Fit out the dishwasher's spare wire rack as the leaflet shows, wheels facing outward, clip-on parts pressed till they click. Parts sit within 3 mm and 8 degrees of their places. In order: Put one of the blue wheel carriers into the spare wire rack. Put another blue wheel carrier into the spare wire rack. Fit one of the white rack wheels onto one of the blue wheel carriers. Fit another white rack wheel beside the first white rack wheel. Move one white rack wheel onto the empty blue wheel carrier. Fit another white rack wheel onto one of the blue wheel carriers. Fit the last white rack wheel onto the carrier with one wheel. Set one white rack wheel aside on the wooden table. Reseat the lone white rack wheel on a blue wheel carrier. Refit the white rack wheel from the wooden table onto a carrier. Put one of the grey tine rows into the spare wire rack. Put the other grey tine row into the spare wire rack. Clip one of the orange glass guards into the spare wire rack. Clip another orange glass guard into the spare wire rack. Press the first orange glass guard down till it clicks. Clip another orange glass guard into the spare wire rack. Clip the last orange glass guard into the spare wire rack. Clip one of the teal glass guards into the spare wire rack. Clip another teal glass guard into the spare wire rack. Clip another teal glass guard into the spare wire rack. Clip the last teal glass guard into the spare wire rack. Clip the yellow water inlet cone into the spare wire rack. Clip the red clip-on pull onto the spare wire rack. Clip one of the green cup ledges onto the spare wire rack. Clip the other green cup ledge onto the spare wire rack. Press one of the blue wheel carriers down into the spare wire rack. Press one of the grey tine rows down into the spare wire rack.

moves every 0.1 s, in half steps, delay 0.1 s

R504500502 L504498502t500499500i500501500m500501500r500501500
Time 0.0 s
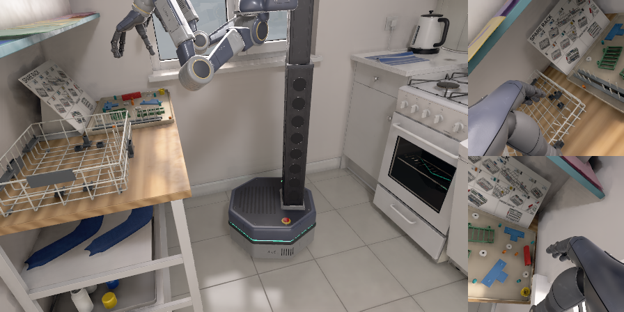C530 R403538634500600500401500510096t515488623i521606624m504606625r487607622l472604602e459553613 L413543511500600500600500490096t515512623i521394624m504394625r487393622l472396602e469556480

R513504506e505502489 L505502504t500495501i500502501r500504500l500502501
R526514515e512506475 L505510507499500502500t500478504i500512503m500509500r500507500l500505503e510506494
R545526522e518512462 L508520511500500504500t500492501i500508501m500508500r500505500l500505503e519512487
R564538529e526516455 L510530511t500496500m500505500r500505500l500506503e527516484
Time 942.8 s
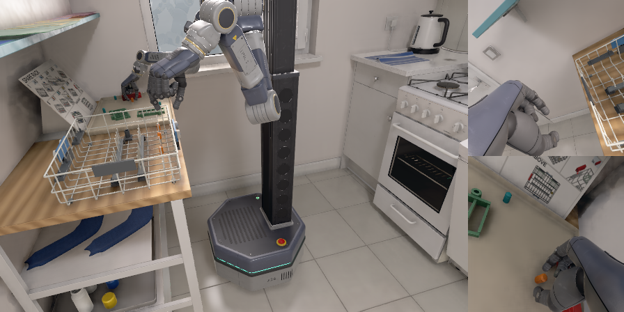C530 R354622634500600500400500493015t515525624i515568625m506544574r490540566l479539559e443573596 L457559416483599496586517548017t515476624i515431625m506457575r490459566l479460559e519578453

R503496499t500504500i499498500
Rt500505500i499497500
hold
R500498500t500504500i500496500
Rt500503500m500500501
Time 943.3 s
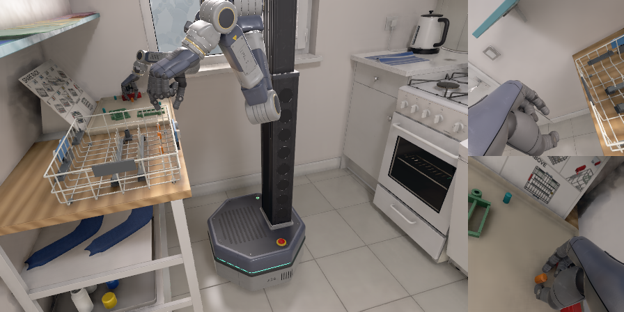C530 R354622634500600500400500493009t515530624i515566625m506544574r490540566l479539559e443573596 L457559416483599496586517548017t515476624i515431625m506457575r490459566l479460559e519578453

R502498501t500503500i500496500
Rt500503500i500496500
Rt500504500
Ri501496500
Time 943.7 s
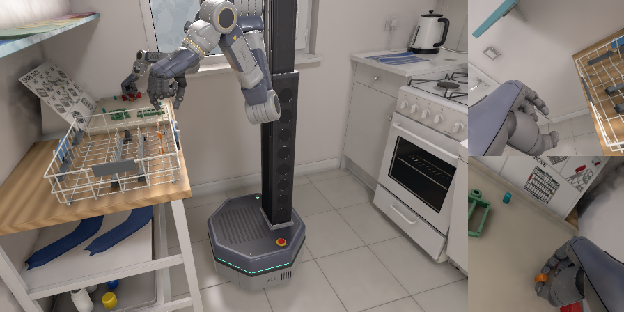C530 R354622634500600500400500493003t515534624i515561625m507544574r490540566l479539559e443573596 L457559416483599496586517548017t515476624i515431625m506457575r490459566l479460559e519578453

Rt500504500i501496500
Rt500502499i500497499m500500499
Rt500504498i500496498m500500497r500500498l500501498
Rt501506498i501494498r500500497l501500497
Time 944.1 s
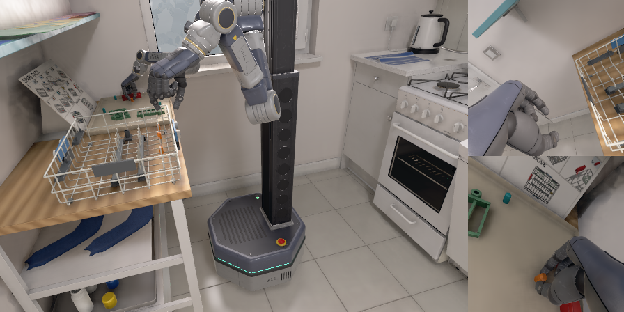C530 R354622634500600500400500493002t515535624i516560625m507544574r490540566l479539559e443573596 L457559416483599496586517548017t515476624i515431625m506457575r490459566l479460559e519578453

R502498501m500500497l501500497
R502494501m500500497r500500497l500500498
R502486501t500506499m500500497l500501498
R502476501
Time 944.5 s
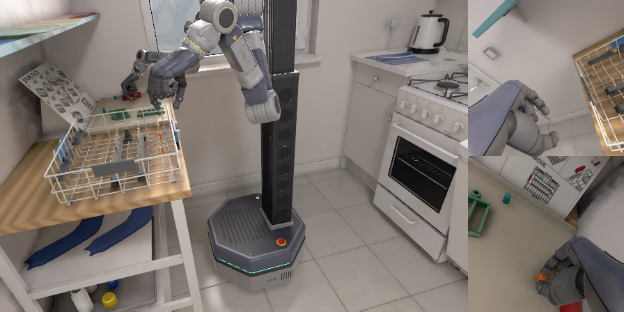C530 R354621634500600500400500493001t515536624i516559625m507544570r490540562l479539556e443573596 L457559416483599496586517548017t515476624i515431625m506457575r490459566l479460559e519578453

R502466501m500500497r500501498l500501498
R500460500
R498458499
R501472498
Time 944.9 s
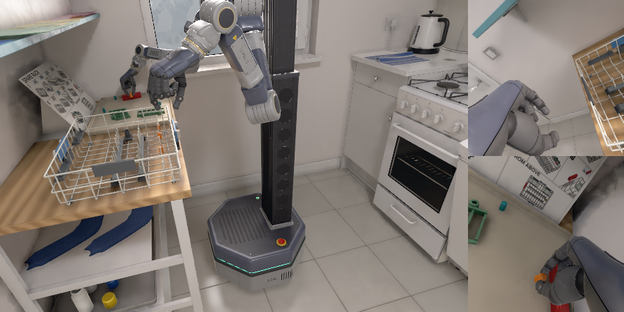C530 R353614634500600500400500493001t515536624i516559625m507544567r490541560l479541554e443573596 L457559416483599496586517548017t515476624i515431625m506457575r490459566l479460559e519578453

hold
hold
hold
hold
R509480491
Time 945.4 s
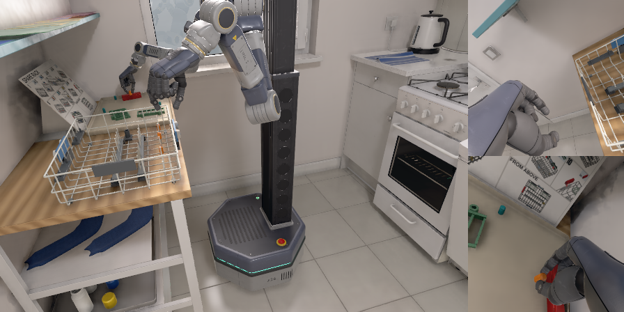C530 R353612634500600500400500493001t515536624i516559625m507544567r490541560l479541554e442572596 L457559416483599496586517548017t515476624i515431625m506457575r490459566l479460559e519578453

R518460477
R525442461
R531434446500498500500
R535450428500492500500
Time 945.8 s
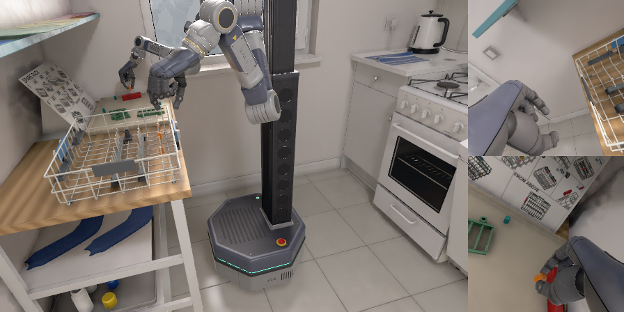C530 R357602628500600500400500493001t515536624i516559625m507544567r490541560l479541554e444574594 L457559416483599496586517548017t515476624i515431625m506457575r490459566l479460559e519578453

R539470414498486499500
R542480409498484499500t501505499i500495499m500500501l500500501
R543482410498484499500
R542482407499484497500
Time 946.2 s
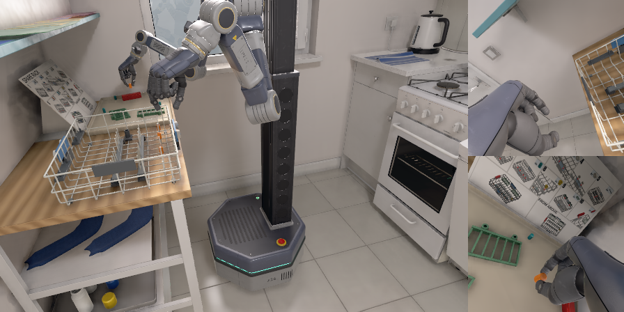C530 R365596609499600500401499484001t515536625i516560626m507544567r490541560l479541554e452579588 L457559416483599496586517548017t515476624i515431625m506457575r490459566l479460559e519578453

R541482406501484498500r499500501
R540486408500484500500
R540488408498484499500
R540486408498484499500
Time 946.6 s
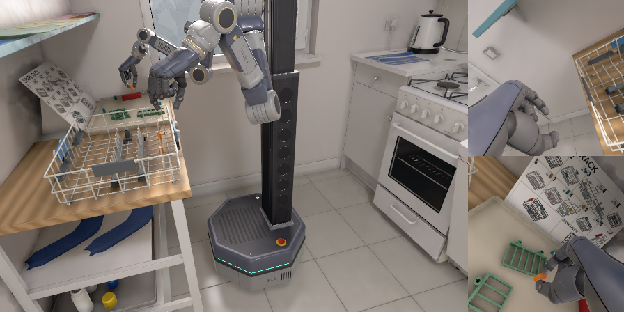C530 R374592589500600501404500472001t515536625i516560626m507544568r490541560l478541555e460582584 L457559416483599496586517548017t515476624i515431625m506457575r490459566l479460559e519578453

R540484408498484499500
R540482408498484499500
R541484411500484500500
R541484411500484500500
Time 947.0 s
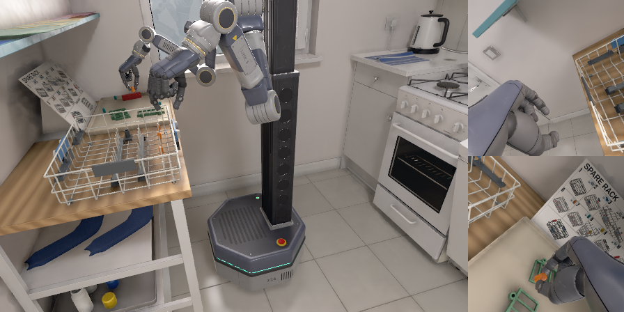C530 R382589568500600500408500461001t515536625i516560626m507544568r490541561l478541555e466583582 L457559416483599496586517548017t515476624i515431625m506457575r490459566l479460559e519578453

R540486408498484499500
R542490405498486499500
R545496406500486500500
R547498407500484500500
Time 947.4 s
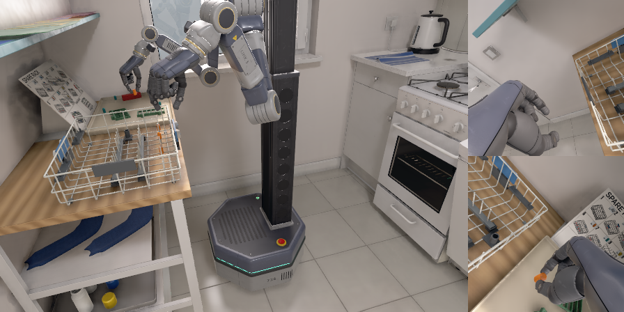C530 R391586547500600500413500451001t515536625i516560626m507544568r490541561l478541555e469584581 L457559416483599496586517548017t515476624i515431625m506457575r490459566l479460559e519578453

R548498410498484499500
R550498411498486499500
R548498410498486499500
R547500412500484500500
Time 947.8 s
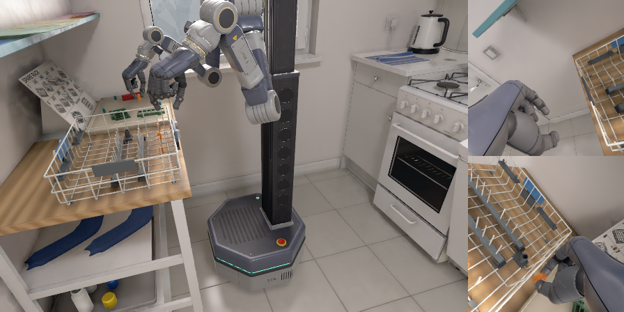C530 R402586527500600500419500441001t515536625i516560626m507544568r490541561l478541555e469584579 L457559415483599496586517548017t515476624i515431625m506457575r490459566l479460559e519578453

R548500410500484500500
R546500409498484499500
R545500411497486501500
R547500412497486501500
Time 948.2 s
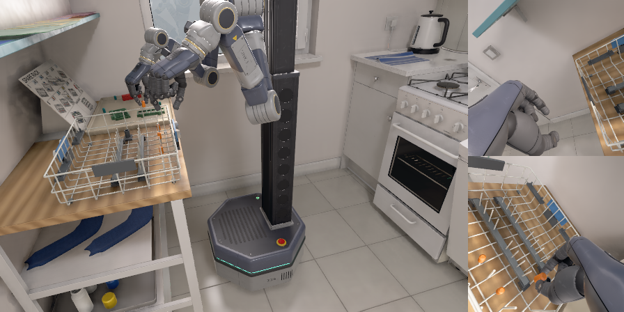C530 R411586507500600501427500432001t515536625i516560626m507544568r490541561l478541555e466583575 L457559415483599496586517548017t515476624i515431625m506457575r490459566l479460559e519578453

R547500412500484500500
R544500408500486500500
R542500407498488499500
R540500408498490499500
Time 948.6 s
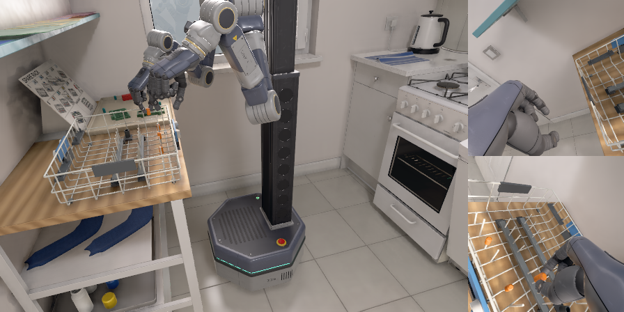C530 R421587486500600501434500425001t515536625i516559626m507544568r490541561l478541555e461580567 L457559415483599496586517548017t515476624i515431625m506457575r490459566l479460559e519578453

R540500408497490501500
R540498408497490501500
R539498410500490500500
R539498410500490500500
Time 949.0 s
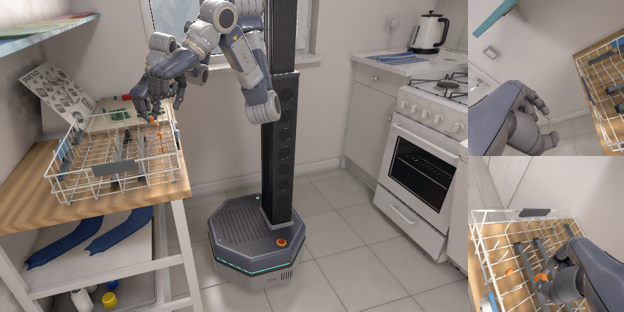C530 R429587466500600501440500420001t515536625i516559626m507544568r490541561l478541555e457575556 L457559415483599496586517548017t515476624i515431625m506457575r490459566l479460559e519578453

R540498408497490501500
R539498405497490501500
R534504410498490499500
R521536442
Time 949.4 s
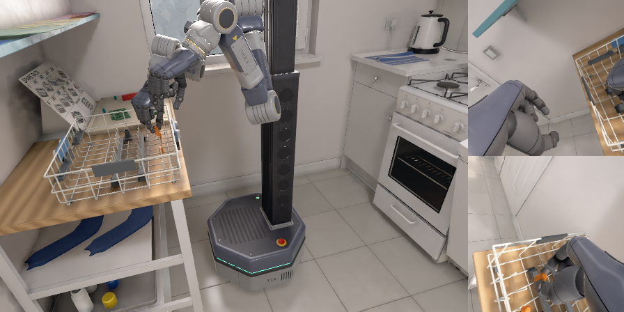C530 R438587445500600501446501416001t515536625i516559626m507544568r490541561l478541555e456566541 L457559415483599496586517548017t515476624i515431625m506457575r490459566l479460559e519578453

R509568478497498501500
R501572498
R497558505
R499540506
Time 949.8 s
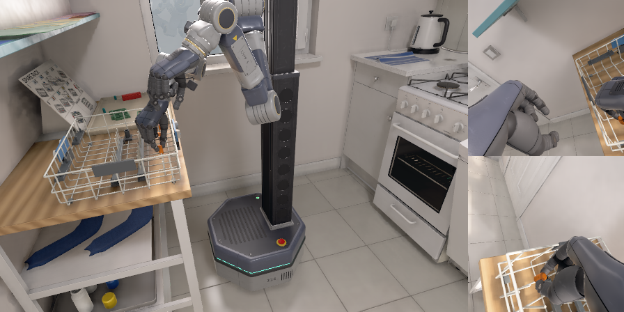C530 R439600439500600500448500415001t516536625i516559626m507544568r490541561l478541555e458564538 L457559415483599496586517548017t515476624i515431625m506457575r490459566l479460559e519578453

R502528505
R503516504
hold
hold
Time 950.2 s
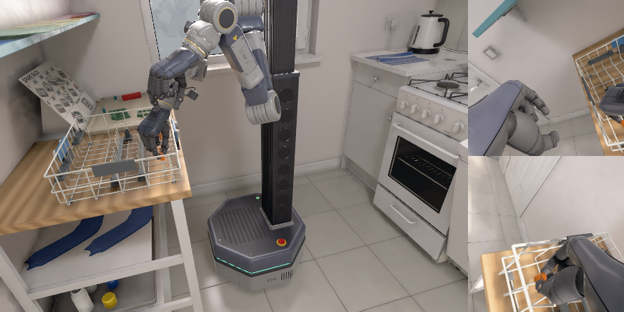C530 R439605439500600500448500415000t515536625i516559626m507544568r490541561l478541555e459566540 L457559415483599496586517548017t515476624i515431625m506457575r490459566l479460559e519578453

hold
hold
R500498504
hold
R500498504
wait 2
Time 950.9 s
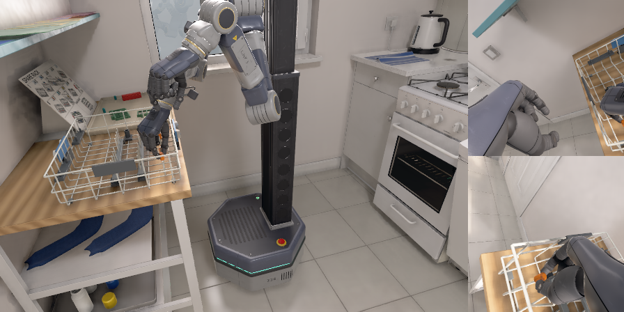C530 R439605440500600500448500415000t515536625i516559626m507544568r490541561l478541555e459566540 L457559415483599496586517548017t515476624i515431625m506457575r490459566l479460559e519578453

hold
R500502504
R499504506
R501506507
R502506505
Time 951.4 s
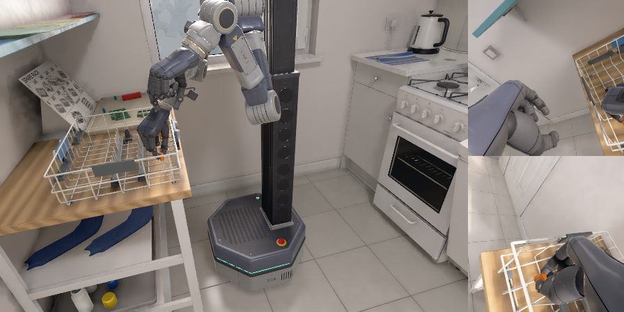C530 R439606440500600500448500415000t515536625i516559626m507544568r490541561l478541555e459566541 L457559415483599496586517548017t515476624i515431625m506457575r490459566l479460559e519578453

R500506504
R501506503
R501506503
R501504503
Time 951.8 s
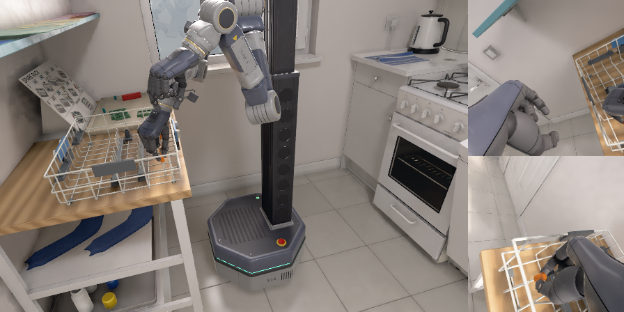C530 R439608441500600500448500415000t516536625i516559626m507544568r490541561l478541555e459567541 L457559415483599496586517548017t515476624i515431625m506457575r490459566l479460559e519578453

R501502503
hold
hold
hold
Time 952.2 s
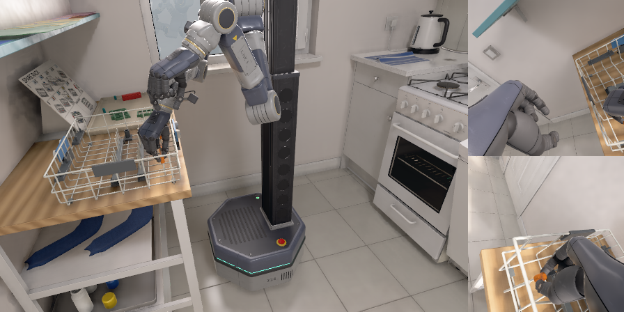C530 R439608441500600500448500415000t516536625i516559626m507544568r490541561l478541555e459567541 L457559415483599496586517548017t515476624i515431625m506457575r490459566l479460559e519578453

R501502503t500505498i501494498
R501506503t500506498i501493498r500501499
R503508504t500507498i501492498m500500499l501500499
R503506504m500500498r500501498
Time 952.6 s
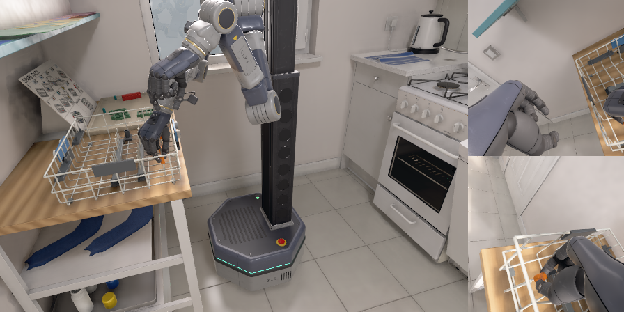C530 R439609441500600500448500415000t515536624i516559626m507544568r490541560l478541555e459567541 L457559415483599496586517548017t515476624i515431625m506457575r490459566l479460559e519578453

R503504504l500500498
R501504503
R501508503
R501510503
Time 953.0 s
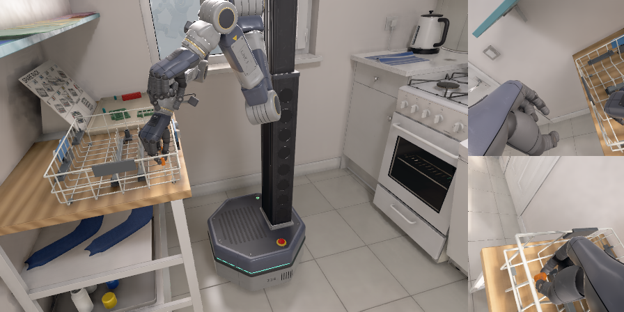C530 R439611441500600500448500415000t515537624i516559626m507544566r490542559l478541553e459567542 L457559415483599496586517548017t515476624i515431625m506457575r490459566l479460559e519578453

R501514503i501492497
R503514504t501508498i502491497m500501499r500501499
R503510504t502510497i502490496m500501498r500501498l500501499
Rt502512496i502489496
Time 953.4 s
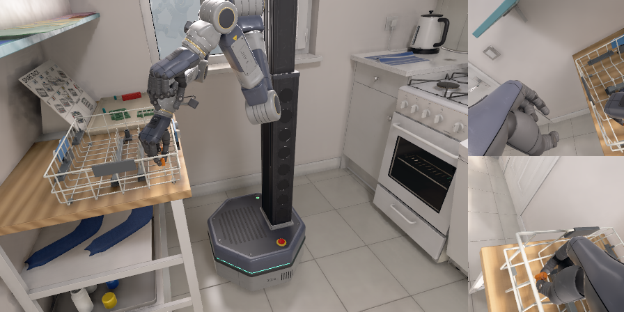C530 R438612440499600499448499415000t515537624i516558625m507545565r490543558l478541552e459567542 L457559416483599496586517548017t515476624i515431625m506457575r490459566l479460559e519578453

Rt502513496i502488496m500500498l500501499
Rt502514495i502487495r500500499
Rt502512496i502488496
R505504504t502510497i501490497
R505502504t502508498i501492498
R505500504t502506498i501493498
R503498504i501493498m500500501
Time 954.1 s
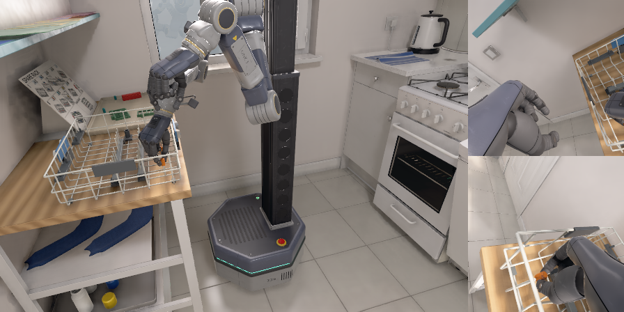C530 R438612441500600500448499415000t515538624i516558625m507545563r490543556l478542551e459567542 L457559415483599496586517548017t515476624i515431625m506457575r490459566l479460559e519578453

Rt502505498i501494498r500500501l501499501
Rt502504499m500500502
Rm499499502r500499502l501499502
Ri501495498m499499502
Ri501495499m500500502r500499502
R504496502m500500502l500500501
R504494502t501504499
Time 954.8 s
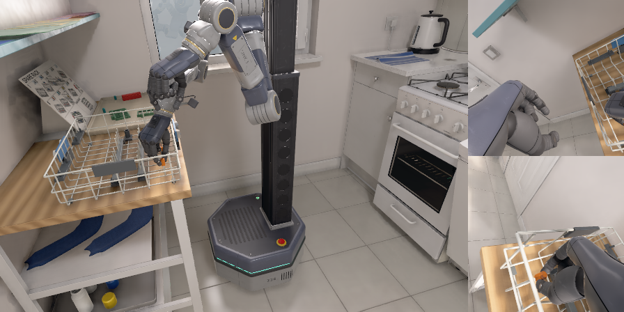C530 R438612441500600500448500415000t515537624i516559626m506544566r490542559l479541553e459567542 L457559415483599496586517548017t515476624i515431625m506457575r490459566l479460559e519578453

R503494504t501503499
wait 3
R504496502
R504494502
hold
hold
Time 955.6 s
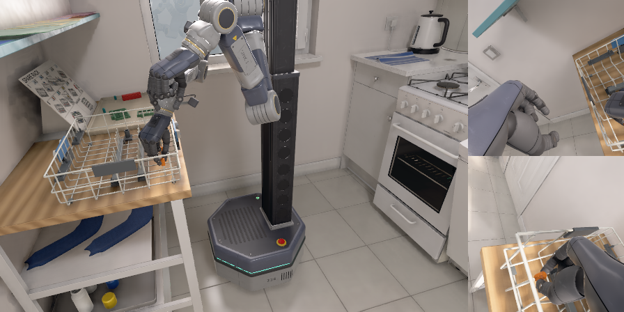C530 R438611441500600500448500415000t515537624i516560626m506544567r490541560l478541554e459567542 L457559415483599496586517548017t515476624i515431625m506457575r490459566l479460559e519578453

R504492502
hold
R502492501
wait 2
R504496502t501501500i500497499
R504498502t500501500i500501500
R501494503t500499500i500502500
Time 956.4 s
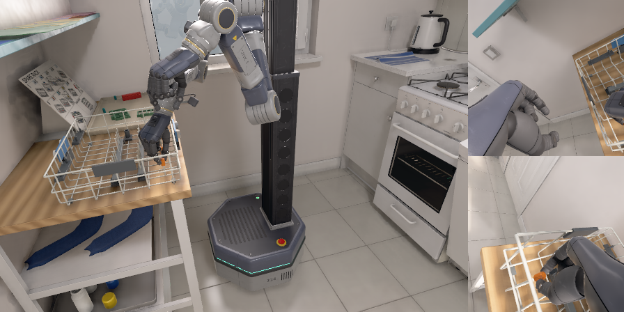C530 R439611441500600500448500415000t515537624i516560626m506544567r490541560l478541554e459567542 L457559415483599496586517548017t515476624i515431625m506457575r490459566l479460559e519578453

R501488503t500497500i500503500
Rt500496500i499503500
Rt500493500i499506500m500500502r500500502l500500501
Rt500494500i499504499l500500502
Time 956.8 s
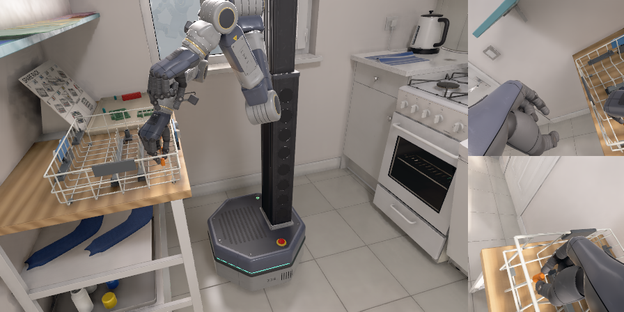C530 R439609441500600500448500415004t515534624i515563626m506544567r490541560l478541554e459567541 L457559415483598496586517548017t515476624i515431625m506457575r490459566l479460559e519578453

R501498503t500495500i500502499m500500502
Rm500500502r500500502l500500502
R501494503m500500502r500500502
R502474501m500500502r500500502l500500502
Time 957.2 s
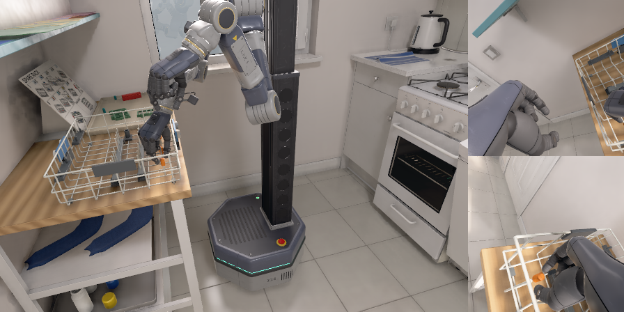C530 R439609441500600500448500415012t515528624i515567625m506544570r490541562l478541556e459567541 L457559415483599496586517548017t515476624i515431625m506457575r490459566l479460559e519578453

R501450503m500500502r500500502
R496424513500502500500i500499500m500500502r500499503l501499502
R492410530m500500502r500499502
R485432559500506500500m500500502
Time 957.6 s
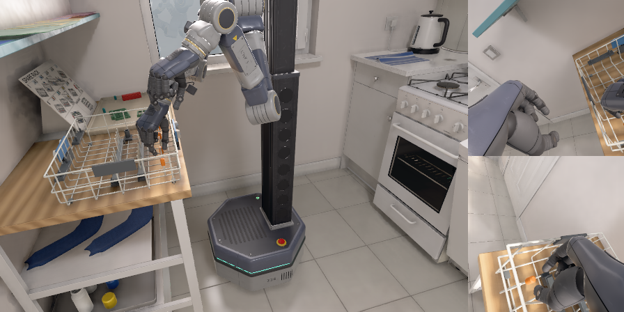C530 R438600441500600500447500415012t515528624i515567625m506544572r490541565l478540558e458566541 L457559415483599496586517548017t515476624i515431625m506457575r490459566l479460559e519578453

R479466585500508500500l500499501
R476488601503508499500
R474496610503508499500
R475498612503508499500
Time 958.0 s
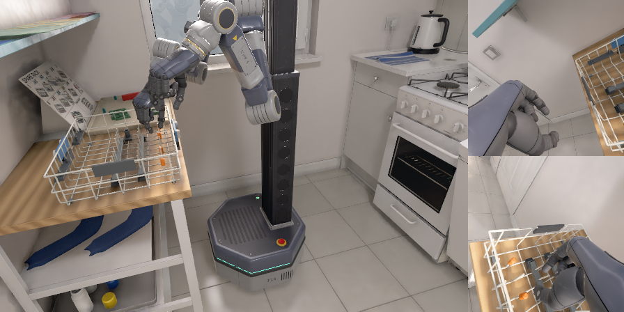C530 R434590457500600499443499418012t515527624i515566625m507544574r490540566l479539560e458572550 L457559415483599496586517548017t515476624i515431625m506457575r490459566l479460559e519578453

R476498610502508501500t500499500i500501500
R476500610502508501500
R475502612501508498500
R473500611501508498500
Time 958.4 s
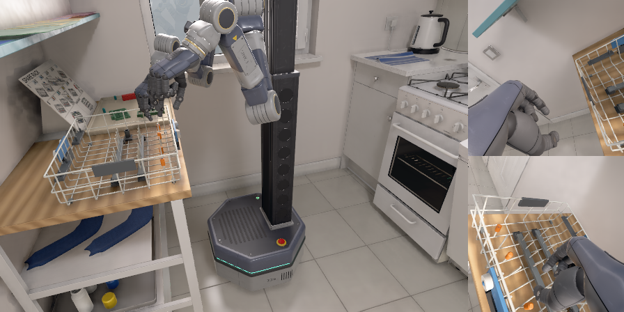C530 R428589481499600500438499421013t515527624i515567625m507544574r490540566l479539560e462580565 L457559415483599496586517548017t515476624i515431625m506457575r490459566l479460559e519578453

R471500610502508501500t500499500
R472500609502510501500
R475500608503510499500i500501500
R476502606503508499500
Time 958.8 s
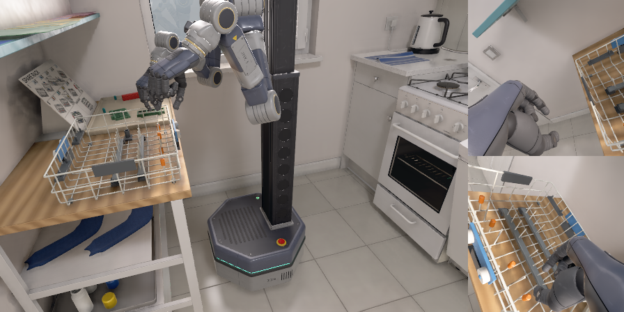C530 R422589504499600499433499425014t515526624i515567625m507544574r490540566l479539560e471584578 L457559415483599496586517548017t515476624i515431625m506457575r490459566l479460559e519578453

R476504606502508501500
R475502608500508500500
R473498607500508500500
R473496607500508500500
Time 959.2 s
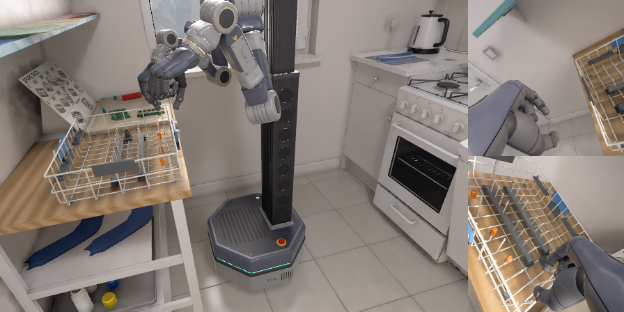C530 R416589527500600500429500430015t515526624i515568625m507544574r490540566l479539560e481585585 L457559415483599496586517548017t515476624i515431625m506457575r490459566l479460559e519578453

R474498610503508499500
R476502610503508499500
R478506609500508500500
R479512608500508500500
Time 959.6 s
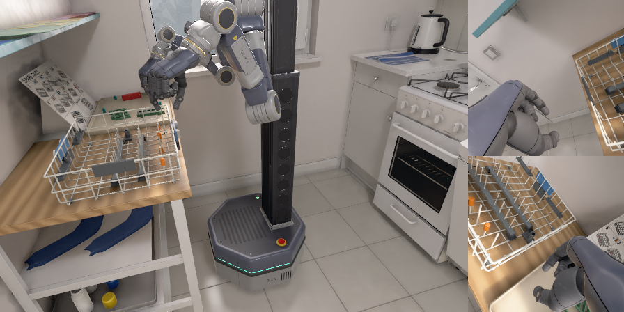C530 R410589551500600500425500434015t515526624i515568625m507544574r490540566l479539560e486585585 L457559415483599496586517548017t515476624i515431625m506457575r490459566l479460559e519578453

R477516607500508500500
R478514605500508500500
R480510606502510501500
R479512608502508501500
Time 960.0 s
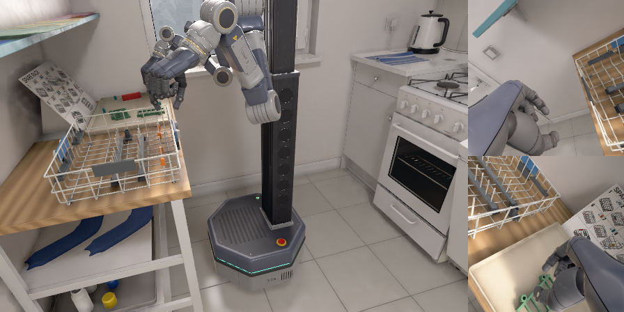C530 R405592574500600499421499439015t515526624i515568625m507544574r490540566l479539560e485585583 L457559416483598496586517548017t515476624i515431625m506457575r490459566l479460559e519578453

R477518604501508498500
R478530601501506498500
R480546597502504501500
R482560583
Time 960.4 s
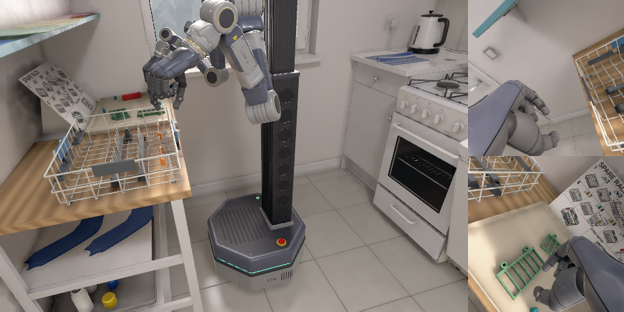C530 R400597596500600500418500443015t515526624i515568625m507544574r490540566l479539560e476585583 L457559416483599496586517548017t515476624i515431625m506457575r490459566l479460559e519578453

R487566565500502500500
R493564539
R498556514
R502532501
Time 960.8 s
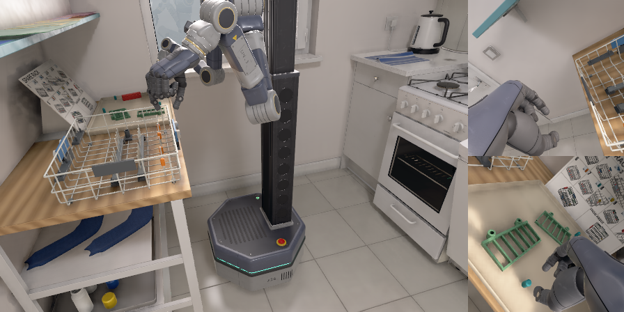C530 R397610611500600499417500444015t515526624i515568625m507544574r490540566l479539560e473585584 L457559416483599496586517548017t515476624i515431625m506457575r490459566l479460559e519578453

R503510499
hold
hold
hold
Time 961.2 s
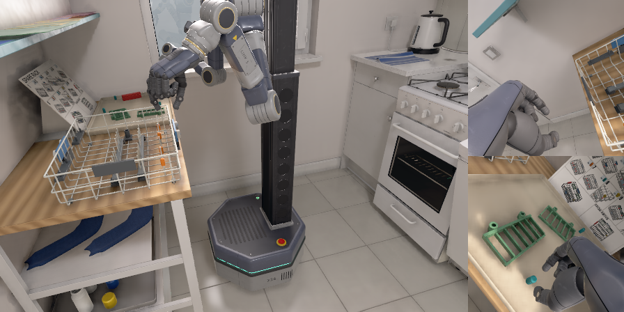C530 R397615611500600500417500444015t515526624i515568625m507544574r490540566l479539560e474585584 L457559416483599496586517548017t515476624i515431625m506457575r490459566l479460559e519578453

hold
hold
R501498498
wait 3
R504510500
